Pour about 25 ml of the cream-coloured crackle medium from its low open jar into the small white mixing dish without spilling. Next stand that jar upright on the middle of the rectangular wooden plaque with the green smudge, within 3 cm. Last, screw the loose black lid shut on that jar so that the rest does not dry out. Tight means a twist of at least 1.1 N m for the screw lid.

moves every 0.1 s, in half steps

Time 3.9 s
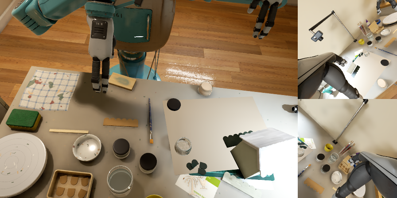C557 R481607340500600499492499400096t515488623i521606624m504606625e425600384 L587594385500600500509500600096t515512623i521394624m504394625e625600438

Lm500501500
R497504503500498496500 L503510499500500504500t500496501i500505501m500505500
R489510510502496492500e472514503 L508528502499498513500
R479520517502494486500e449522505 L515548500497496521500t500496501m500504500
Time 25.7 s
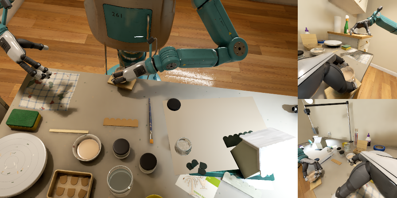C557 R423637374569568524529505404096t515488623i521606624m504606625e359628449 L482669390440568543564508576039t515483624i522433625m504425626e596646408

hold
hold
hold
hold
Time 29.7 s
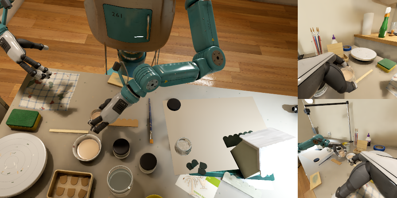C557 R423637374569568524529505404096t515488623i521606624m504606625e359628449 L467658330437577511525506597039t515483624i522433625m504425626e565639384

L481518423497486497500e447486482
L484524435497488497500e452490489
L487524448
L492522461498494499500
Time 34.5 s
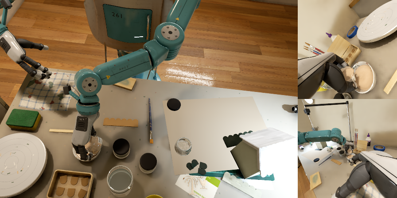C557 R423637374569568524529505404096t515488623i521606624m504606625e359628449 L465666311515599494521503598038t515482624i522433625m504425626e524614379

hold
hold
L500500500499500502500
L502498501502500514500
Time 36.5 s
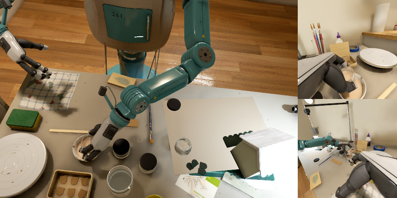C557 R423637374569568524529505404096t515488623i521606624m504606625e359628449 L462664311438578504517508598038t515482624i522434625m504425626e553631379

hold
hold
hold
hold
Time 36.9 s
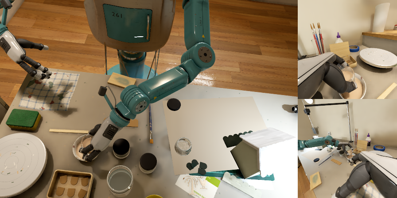C557 R423637374569568524529505404096t515488623i521606624m504606625e359628449 L462665311438578504517508598038t515482624i522434625m504425626e553631379

hold
hold
L503486517
L506472534500504500500
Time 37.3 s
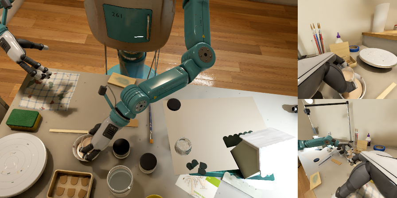C557 R423637374569568525529505404096t515488623i521606624m504606625e359628449 L462664312438578504517508598038t515482624i522434625m504425626e554632379

L514464555500508500500e547494502
L517464572500512500500e557494506
L521474587501516498500e563500512
L523486597501520498500e563504516
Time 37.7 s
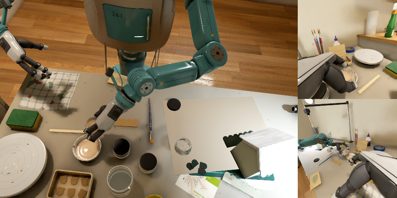C557 R423637374569568524529505404096t515488623i521606624m504606625e359628449 L466657327439578509524508597038t515482624i522434625m504425626e565631381

L524496600502522501500e561506520
L523500601502524501500
L523502601503524499500
L524502600501524498500
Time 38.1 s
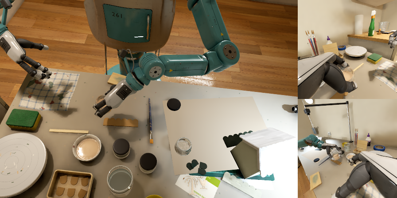C557 R423637374569568524529505404096t515488623i521606624m504606625e359628449 L471656348441578518539508592038t515482624i522434625m504425626e578633385

L524504600500522500500
L523504601502522501500e545498526
L522504600503524499500
L523504599501524498500
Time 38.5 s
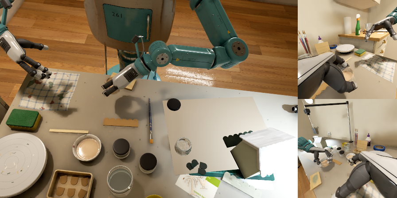C557 R423637374569568524529505404096t515488623i521606624m504606625e359628449 L476657369444578527553508585038t515482624i522435625m504425626e587633391

L521518592500522500500
L519530582502518501500
L515542562502512501500
L511546543500508500500
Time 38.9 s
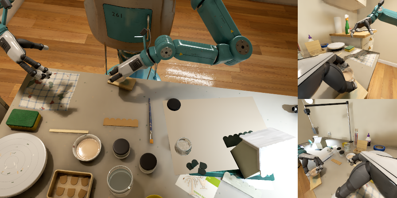C557 R423637374569568524529505404096t515488623i521606624m504606625e359628449 L481662386448578534562508578037t515482624i522435625m504425626e593636397

L508542526501506498500
L504532515
L501518507
L501506503
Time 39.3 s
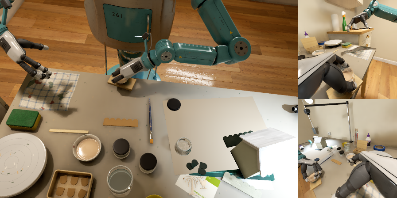C557 R423637374569568524529505404096t515488623i521606624m504606625e359628449 L482669390449579535565508576037t515482624i522435625m504425626e594639400

hold
hold
hold
hold
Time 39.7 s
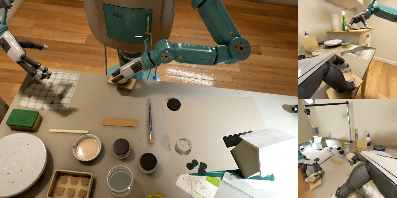C557 R423637374569568524529505404096t515488623i521606624m504606625e359628449 L482669390449579535565507576037t515482624i522435625m504425626e594639400

hold
hold
hold
hold
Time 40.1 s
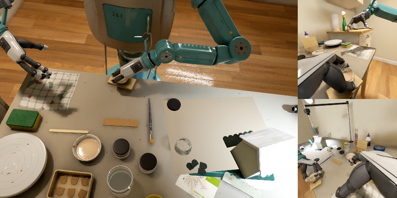C557 R423637374569568524529505404096t515488623i521606624m504606625e359628449 L482669390449579535565507576037t515482624i522435625m504425626e594639400

hold
hold
hold
L500504500
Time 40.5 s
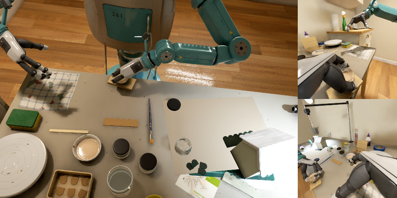C557 R423637374569568524529505404096t515488623i521606624m504606625e359628449 L482669390449579535565507576037t515482624i522435625m504425626e594639400

L500508500
L500512500
L500512500
L500512500
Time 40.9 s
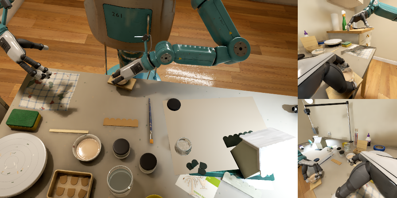C557 R423637374569568524529505404096t515488623i521606624m504606625e359628449 L482671390449579535565507576037t515482624i522435625m504425626e594640401

L500510500
L500512500
L500512500
L500500500
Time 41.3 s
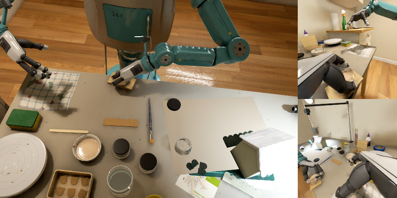C557 R423637374569568524529505404096t515488623i521606624m504606625e359628449 L482673390449578535565508576037t516482624i522434625m504425626e594641401

hold
hold
hold
hold
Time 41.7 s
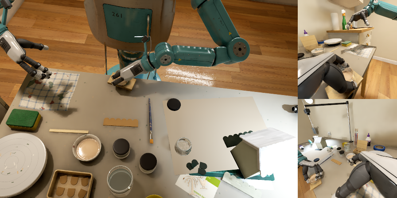C557 R423637374569568524529505404096t515488623i521606624m504606625e359628449 L482673390449579535565507576037t516482624i522434625m504425626e594641401

L500500500
hold
hold
R509506500500498496500t500503501i500497501m500497500 Lt500479496i499512497m500510498
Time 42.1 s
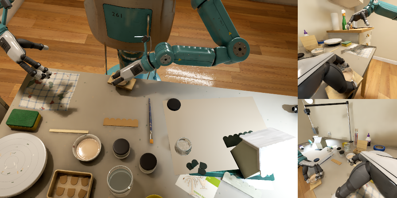C557 R423637374569568524529505404096t515488623i521606624m504606625e359628449 L482673390449579535565507576037t516482624i522434625m504425626e594641401

R520514500502496492500t500504501i500495501m500495500 Lt500494499i500503499m500503499
R529522500503494488500t500505501m500495500 Lt500501500i500499500m500499500
R536526499503494484500t500504501i500496501m500498500 L500498500t500501500i500499500m500499500
R542528500502494481500t500509502i500494501m500496500 L503484499t500501500i500498500m500498500
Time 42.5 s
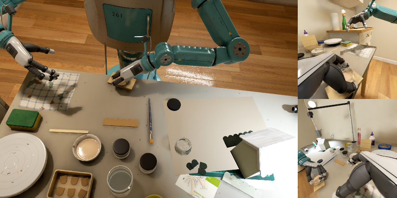C557 R428641374574561528533504406093t515493624i521600626m504601625e362634448 L482673390449579535565507576042t516484624i522432625m504423626e594641401

R544530501503492479500t499500500i500500499m500499500 L506466496t500502500i500498500m500498500
R545530499505492480500t500498499i500502499 L513444491t500505500i500492500m500494500
R545532499504492482500t500496499 L522430486499500497500t500509500i499484500m500490500
R547532500502492481500 L544436476493500490500t499512500i499481500m500486499
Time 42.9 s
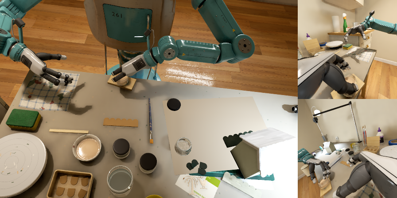C557 R438647374580550534538502408091t515494624i521600625m504600625e368643445 L484662388450579535564507576054t516489624i522424626m504417626e597635399

R547532500503492479500 L566452467488498483500t499515500i499480500m500484499
R547532500505492480500 L583470459484498477500t500510500m500490500
R545530499504492482500 L590484458482498472500m500496500
R546532501502492481500 L592490459481498469500t500501500
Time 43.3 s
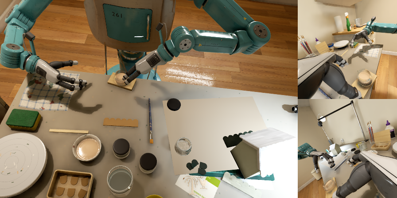C557 R448653374584537540544498410092t515493624i521600625m504600625e375652443 L501655380462589525564506576084t515503625i521404626m504403626e606622402

R546534501502494481500 L592492459480498471500
R547540504504494482500 L592494459482500472500e534458536
R546542506502494486500 L592500459482498472500e531462537
R544544509503496488500 L585508460482498472500
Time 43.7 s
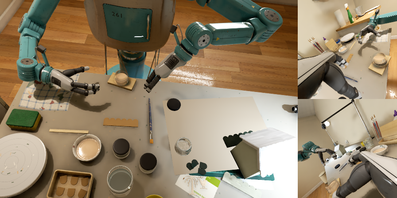C557 R458660375586525545548494412092t515493624i521600625m504600625e384660442 L521654371481598512564503577085t515503625i521404626m504403625e614614410

R539540511502496492500 L577516463483498475500
R531536510 L565524469488498479500
R524532511501500498500 L551530475490498484500
R516524508 L536528484492500488500
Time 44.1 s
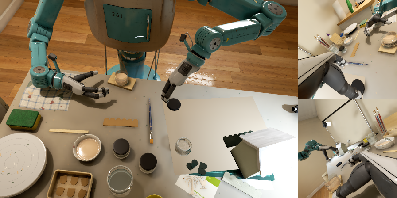C557 R465668377586521547549493413092t515493624i521600625m504600625e390665443 L536659364496600502564501577085t515503625i521404626m504403625e617612416

R510516507500500500500 L525522489
R505508504 L512512492497500497500
L503504497
R500500500
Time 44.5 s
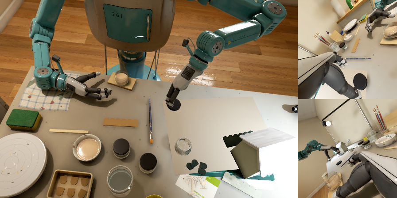C557 R466670378586521547549493413092t515493624i521600625m504600625e391666444 L539662362500600499564501577085t515503625i521404626m504403625e618612417

hold
hold
R511502505t500506500i500494500m500494500 L500510500t500496500i500504500m500505500
R522504510t500511500m500490500 L499520502
